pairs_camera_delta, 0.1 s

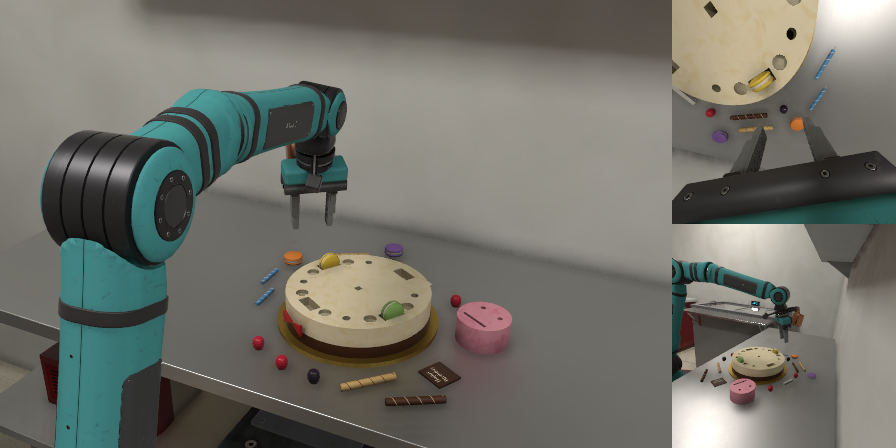R -44 -8 1324, -5 81 58, -97 9 -22, 51. Camera 1489, 1 -91 -43

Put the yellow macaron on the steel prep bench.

position x=+12 y=+7 z=-17 rotation rx=-5.7 ry=-7.9 rz=-5.8 grip=+1
